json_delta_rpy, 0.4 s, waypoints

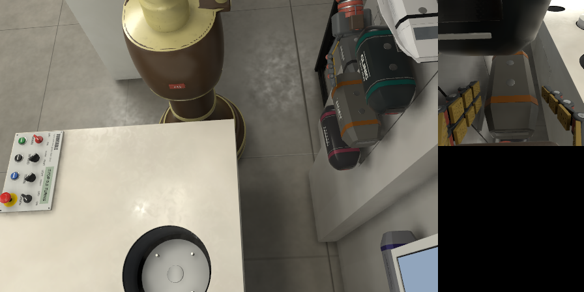R 412 552 350, 84 5 -54, 5 -100 -1, 101. Camera 953 227 1186, -40 -6 -91, 3 100 -8

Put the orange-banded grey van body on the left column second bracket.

{"arm": {"position": {"x": -26.5, "y": -49.7, "z": 23.0}, "rotation": {"roll": -0.1, "pitch": 0.1, "yaw": -0.4}, "grip": 1.00}}
